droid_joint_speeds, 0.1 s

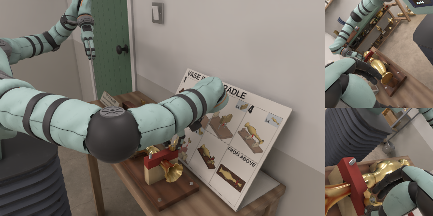R joints 62 78 -51 83 161 -111 -60, 469 -349 120, 0 1 -100, -41 91 0, 23, tips 13 22 104, 18 57 105, 3 57 105. L joints 76 61 -27 113 151 -109 12, 399 127 302, 0 0 -100, 13 99 0, 55, tips 13 -5 105, 18 -72 105, 3 -73 105. Torso joints 206. Base. Camera 124 -822 522, 49 75 -44, 84 -55 0

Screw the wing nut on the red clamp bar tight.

[0.00, 0.00, 0.00, 0.00, 0.00, 0.00, 0.00, 0.82, -0.004, 0.023, -0.004, 0.000, -0.020, 0.001, 0.000, -0.030, -0.001, 0.00, 0.00, 0.00, 0.00, 0.00, 0.00, 0.00, 0.32, 0.000, 0.000, 0.000, 0.000, 0.000, 0.000, 0.000, 0.000, 0.000, 0.000, 0.000, 0.000, 0.00]
